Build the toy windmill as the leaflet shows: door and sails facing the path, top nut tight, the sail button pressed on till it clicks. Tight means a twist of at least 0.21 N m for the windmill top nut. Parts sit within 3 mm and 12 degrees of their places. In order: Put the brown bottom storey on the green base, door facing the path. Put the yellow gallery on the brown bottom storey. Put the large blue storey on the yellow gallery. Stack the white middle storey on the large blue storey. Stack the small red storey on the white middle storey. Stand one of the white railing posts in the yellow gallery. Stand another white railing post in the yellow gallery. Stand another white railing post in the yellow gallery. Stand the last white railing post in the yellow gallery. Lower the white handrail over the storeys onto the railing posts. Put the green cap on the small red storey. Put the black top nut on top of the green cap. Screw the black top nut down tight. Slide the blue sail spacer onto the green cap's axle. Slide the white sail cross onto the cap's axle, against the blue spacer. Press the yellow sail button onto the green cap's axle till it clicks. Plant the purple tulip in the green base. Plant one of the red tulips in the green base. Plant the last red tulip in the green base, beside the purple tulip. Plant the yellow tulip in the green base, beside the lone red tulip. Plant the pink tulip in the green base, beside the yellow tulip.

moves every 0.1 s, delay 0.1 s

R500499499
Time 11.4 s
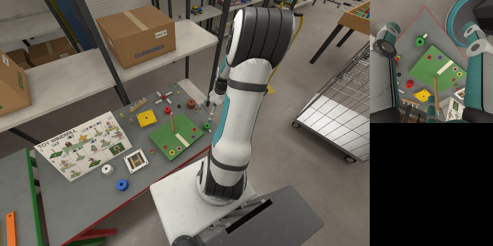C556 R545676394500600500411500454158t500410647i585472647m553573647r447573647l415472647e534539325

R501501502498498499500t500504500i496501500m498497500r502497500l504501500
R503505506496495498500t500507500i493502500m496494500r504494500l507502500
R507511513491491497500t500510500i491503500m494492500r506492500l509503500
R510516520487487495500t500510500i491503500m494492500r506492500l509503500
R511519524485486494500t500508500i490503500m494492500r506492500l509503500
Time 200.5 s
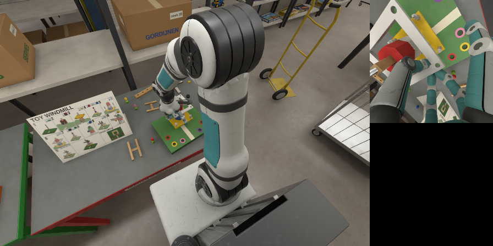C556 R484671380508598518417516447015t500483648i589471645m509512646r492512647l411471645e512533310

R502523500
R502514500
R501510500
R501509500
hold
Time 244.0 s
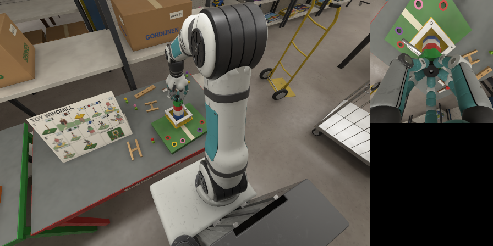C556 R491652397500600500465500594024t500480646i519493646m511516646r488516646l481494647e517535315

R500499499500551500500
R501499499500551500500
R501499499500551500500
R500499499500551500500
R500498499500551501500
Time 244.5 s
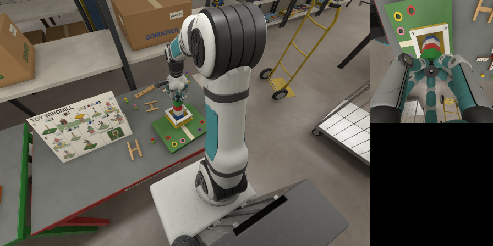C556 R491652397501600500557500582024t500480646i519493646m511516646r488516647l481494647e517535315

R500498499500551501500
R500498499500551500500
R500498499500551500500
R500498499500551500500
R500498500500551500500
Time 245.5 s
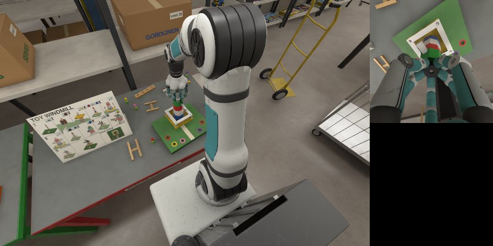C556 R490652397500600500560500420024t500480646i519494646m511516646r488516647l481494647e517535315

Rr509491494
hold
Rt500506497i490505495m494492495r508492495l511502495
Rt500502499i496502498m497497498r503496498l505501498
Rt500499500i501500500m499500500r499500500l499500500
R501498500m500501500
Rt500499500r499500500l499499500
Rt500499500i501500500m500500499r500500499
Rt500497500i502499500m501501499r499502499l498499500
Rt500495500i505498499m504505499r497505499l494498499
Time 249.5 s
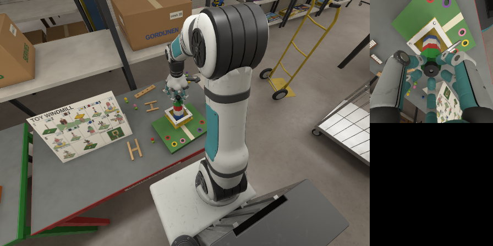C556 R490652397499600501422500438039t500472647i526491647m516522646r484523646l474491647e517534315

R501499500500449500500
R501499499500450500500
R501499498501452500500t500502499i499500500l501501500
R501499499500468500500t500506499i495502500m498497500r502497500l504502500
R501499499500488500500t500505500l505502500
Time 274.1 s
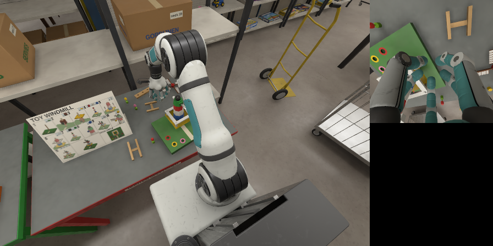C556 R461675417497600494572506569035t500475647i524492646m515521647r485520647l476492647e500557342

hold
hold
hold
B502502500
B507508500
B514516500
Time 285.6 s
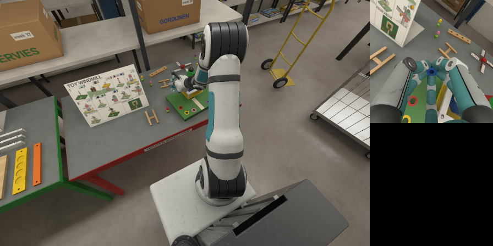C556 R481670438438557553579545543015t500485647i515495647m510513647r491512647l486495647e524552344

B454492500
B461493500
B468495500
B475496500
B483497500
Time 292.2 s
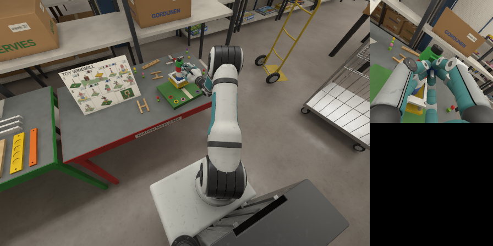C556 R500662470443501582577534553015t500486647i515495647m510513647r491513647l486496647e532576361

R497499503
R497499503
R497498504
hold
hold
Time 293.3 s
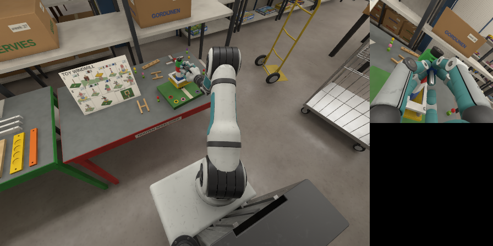C556 R498661473443501582577534553016t500485647i515495647m510514647r491513647l486495647e531578362

Rt500499500m501501500r500501500
Rt500499500i501499500r499501500l499500500
Rt500497500i503499500m502502500r498502500l497499500
Rt500494499i506498499m504505499r496505499l493498499
Rt500493499i506498499r496505499l493498499
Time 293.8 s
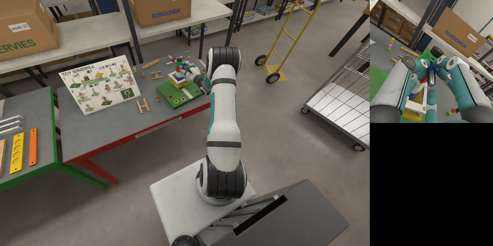C556 R498661473443501582577534553022t500482647i518494647m512516647r489515647l483494647e531578362

Rt500495500i504499500m502503500
hold
hold
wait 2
R504498493
R509498485
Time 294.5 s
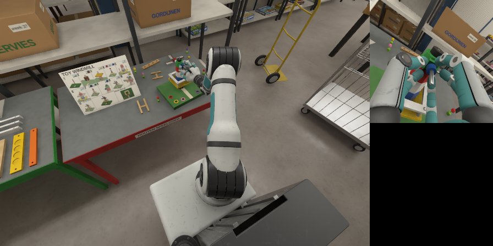C556 R498661473443501582577534553033t500476647i523493646m514520647r486520647l477493647e531578362

R517498475
R522500469500499499500
R523501474496495495500
R521502483491491491500t500499500i502499500m501501500r499501500l499500500
R520503492490489488500t500495500i505498500m503504500r497504500l495499500
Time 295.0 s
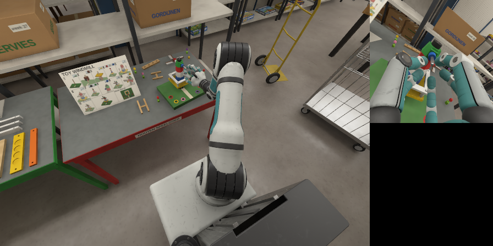C556 R507662461441505581577533554033t500476647i523493646m514520647r486520647l477493647e537571358

R518505497490488485500
R517507500492488483500
R515506502494488482500l499499500
R513506503495487482500
R513506503495487482500
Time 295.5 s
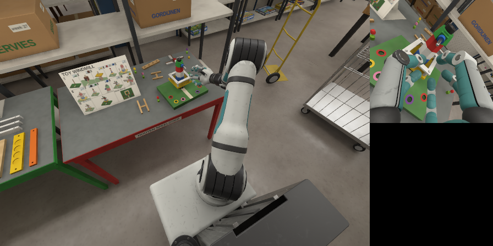C556 R516666459431535564572522566042t500471647i527491646m517524647r483524647l472491647e544567354

R513507503496487482500
R512507504497486482500
R511507504497486482500
R510506503497487483500
R509505502497488485500
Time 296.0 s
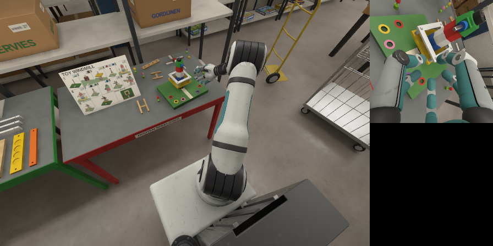C556 R523671461434562543557505582043t500471647i527491647m517524647r483524647l473491647e545570356

R507504501497490488500
R505503501497492491500
R503501500498495494500
R502501499
R500499498500499499500
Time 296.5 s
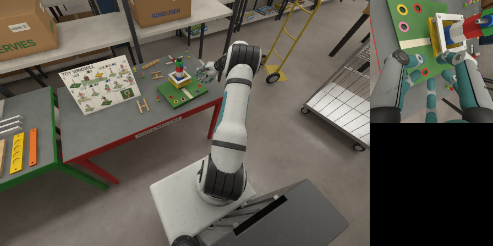C556 R527674462442576528543499590043t500471647i527491647m517524647r483524647l473491647e544574358

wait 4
R499499499
hold
hold
R499498498
hold
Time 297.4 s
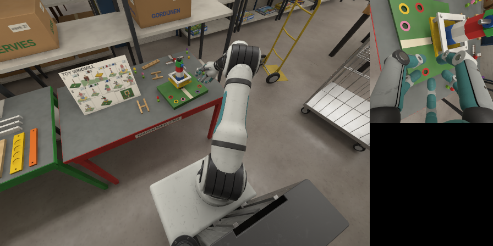C556 R527675462442577528542499591043t500471647i527491647m517524647r483524647l473491647e544575359

hold
R500499499 B501500500
B505499500
B510498500
B515498500
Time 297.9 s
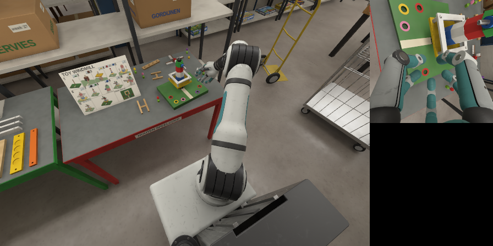C556 R527674462442577528542499591043t500471647i527491647m517524647r483524647l473491647e544574359

B520497500
B524496500
B529495500
B533495500
B537494500
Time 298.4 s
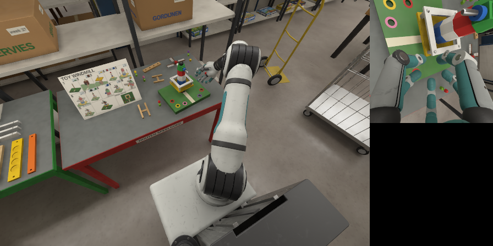C556 R527674462442577528542499591043t500471647i527491647m517524647r483524647l473491647e544575359

B540494500
B544493500
B547492500
B549492500
B551492500
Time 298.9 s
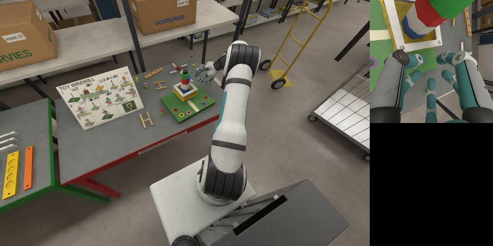C556 R527674462442577528542499591043t500471647i527491647m517524647r483524647l473491647e544575359

B552492500
B553492501
B553491501
B553491500
B553492500
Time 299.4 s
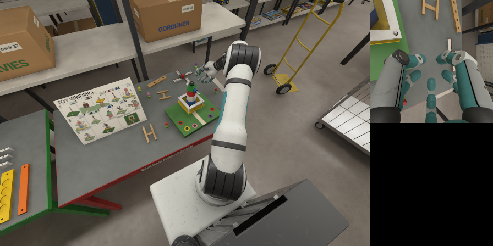C556 R527674462442577528542499591043t500471647i527491647m517524647r483524647l473491647e544574359

B552492500
B550492500
B548492500
B546493500
B543493500
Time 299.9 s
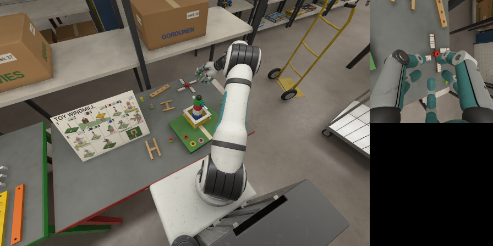C556 R527674462442577528542499591043t500471647i527491647m517524647r483524647l473491647e544574358

B540494500
B536494500
B532495500
B527495500
B523496500
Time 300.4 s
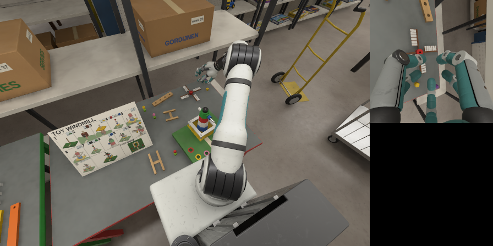C556 R527674462442577528542499591043t500471647i527491647m517524647r483524647l473491647e544574358

B518497500
B513498500
B508499500
hold
hold
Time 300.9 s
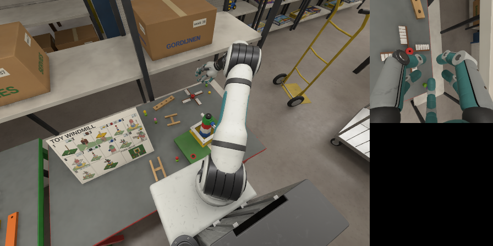C556 R527674461442577528542499591043t500471647i527491647m517524647r483524647l473491647e544574358

hold
R497504499500497496500
R494510499500493491500
R490516499501489487500
R489521498501485483500
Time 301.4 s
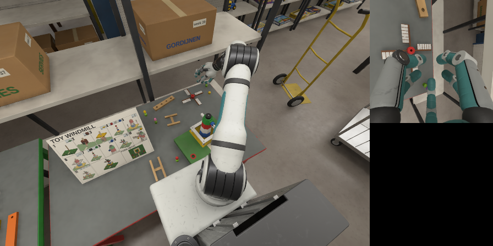C556 R526677462446580525537496593043t500471647i527491647m517524647r483524647l473491647e542575359

R487524497500482480500
R487524497500481480500
R486523497499481481500
R486520496498481481500
R487515495498480481500
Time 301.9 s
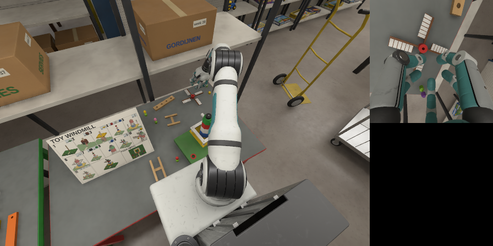C556 R520690461470595511502489599043t500471647i527491647m517524647r483524647l473491647e533582364

R489510495497481481500
R492507497497485484500
R495507498497490489500
R498509498499495494500
R500512498500498498500
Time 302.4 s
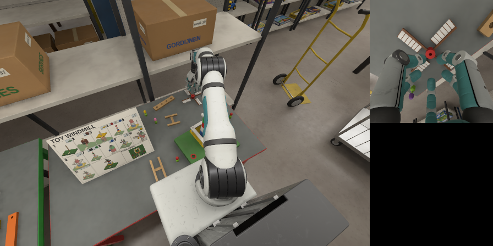C556 R516697459498600500470499595043t500471647i527491647m517524647r483524647l473491647e523590367

R500508499
hold
hold
R500499498
hold
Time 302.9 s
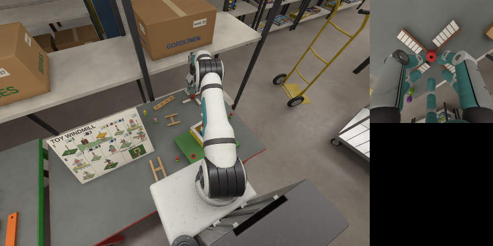C556 R516701459500600500468500595043t500471647i527491647m517524647r483524647l473491647e522592367

R501501499
R501510499
R500521498
R500524499
R500521500
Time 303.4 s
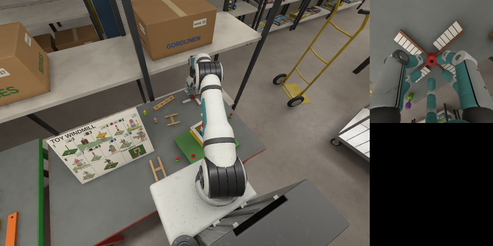C556 R516707458500600500468500595043t500471647i527491647m517524647r483524647l473491647e522595368

R500517500
R499513499
R499507499
R500501499
hold
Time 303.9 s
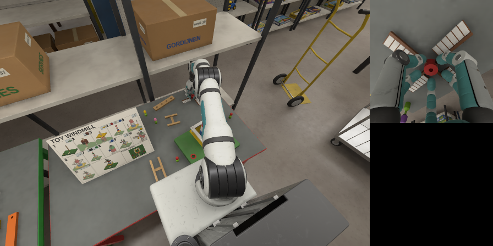C556 R516714459500600500468500595043t500471647i527491647m517524647r483524647l473491647e522602369

hold
R500499499
hold
hold
R501499500
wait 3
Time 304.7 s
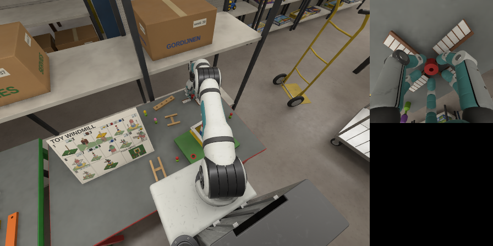C556 R516715459500600500468500595043t500471647i527491647m517524647r483524647l473491647e522602370

R500500499
R500502499
hold
hold
Rt500502500i499500500m499498500r501499500l502501500
Rt500506500i496501500m497495500r503496500l505502500
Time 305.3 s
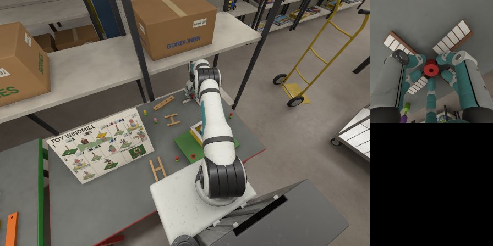C556 R516715459500600500468500595043t500471647i527491646m517524647r483524647l473491647e522603370

hold
Rt500506500i495501500m496495500r503496500l505502500
Rt500506500i495502500m496495500r503496500l505502500
Rt500506500m496495500r503496500l505501500
R500500499t500506500i495502500m496495500r503496500l505501500
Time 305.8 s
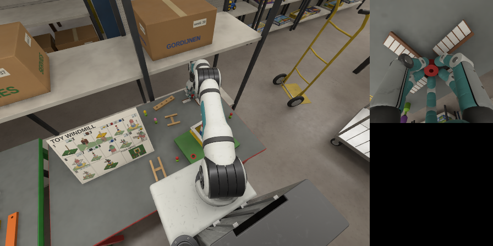C556 R516715459500600500468500595027t500480647i522493647m513517647r487518647l480494647e522603370

R500499499t500501499i495501500m499499499r503495500l505502500
R500494498t500500499i495501500r500499500l501500500
R500487498t500505498i497501498m496494497r503496497l505501497
R501476499501501501500t500511496i490504494m491488494r507490493l512504493
R503467500501503503500t500515493i484506490m488483490r511485490l518506490
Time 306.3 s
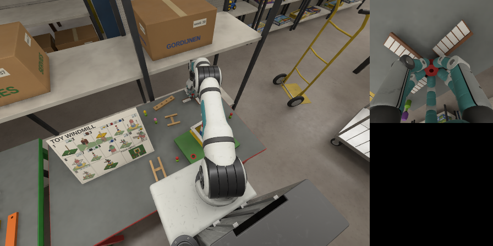C556 R516711459500600500468500595023t500481647i518494647m511516647r488517647l482494647e522601369

R510462501503509509500t500515492i483506489m487482488r512483489l519506489
R517462503505516516500
R524464504505519520500i484506490r512484489l519505489
R526467504505520521500
R527470503505521520500
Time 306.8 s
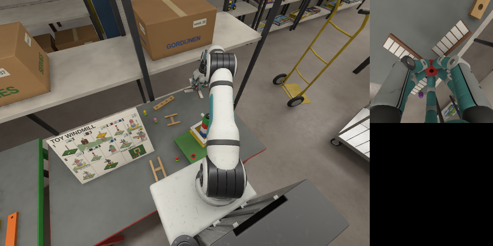C556 R523692461477597510494488599021t500482647i517494646m511515647r488516647l483495647e531585365

R527471501505521520500
R528472499504520521500
R529473498504519522500
R529474499504518522500i485507491l519504489
R528473500504517522500
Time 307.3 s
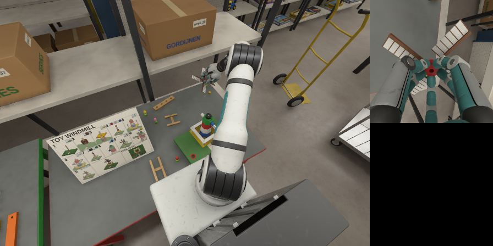C556 R537677462450580532537486592021t500482647i517494646m511515647r488516647l483495647e545574358

R524476499505515520500
R520478499505512517500
R514484498504508513500
R509490498503505509500
R503495498
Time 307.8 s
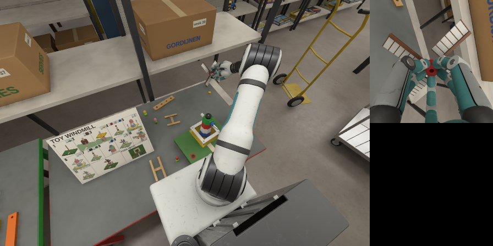C556 R548666463437559551560495580021t500482647i517494646m511515647r488516647l483495647e555571353

R501498498
hold
Ri485508491
hold
B496501500
B489503500
B481506500
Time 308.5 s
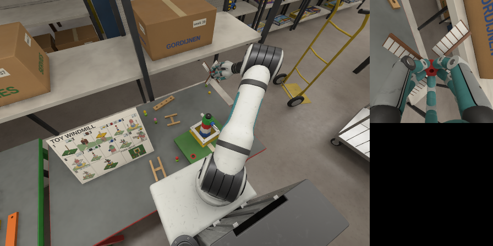C556 R549666462436557552561496579022t500482647i517494646m511515647r488516647l483495647e556571352

B473509500
B466511500
B459513500
B453515499
B448517499
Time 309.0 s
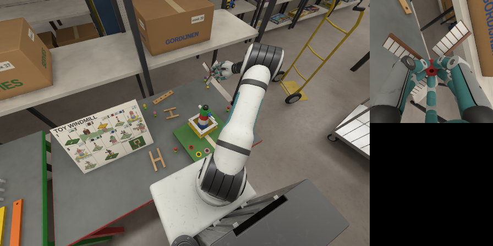C556 R549665462436557552561496579022t500482647i517494646m511515647r488516647l483495647e556571352

B443518500
R499498499 B439519500
Ri486509491l519503489 B436521500
B434521499
B433521499
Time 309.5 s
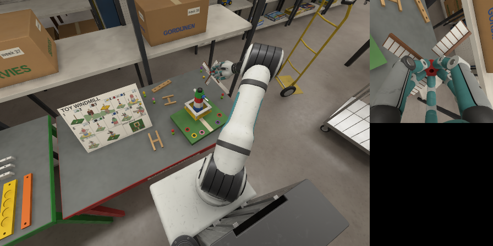C556 R548665462436557552561496579022t500482647i517494646m511515647r488516647l483495647e556571352

B433521500
B434522500
B436521499
B439520499
B443518500
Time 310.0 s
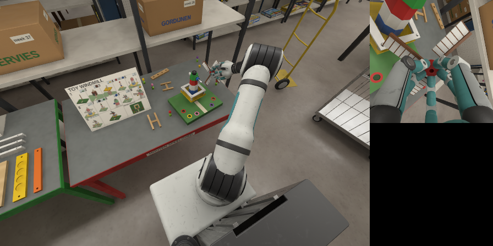C556 R548665463436557552561496579022t500482647i517495646m511515647r488516647l483494647e556571353

B447517500
B452515500
B458514500
B465511500
B472509499
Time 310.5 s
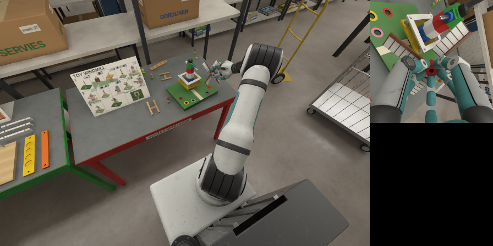C556 R548665463436557552561496579022t500482647i517495646m511515647r488516647l483494647e556571353

B479507499
B487504500
hold
hold
hold
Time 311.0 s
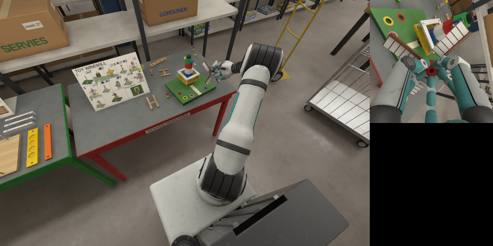C556 R548665463436557552561496579022t500482647i517495646m511515647r488516647l483494647e556571354

hold
Rt499515492m489481488r513485489l519504489
hold
hold
hold
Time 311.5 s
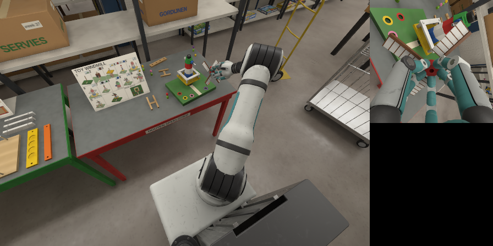C556 R548665463436557552561496579022t500482647i517495646m511515648r488516647l483495647e556571353

R495498499501502503500
R489497498503504508500
R483497498505507512500
R479496499506509516500
R476496499508509518500
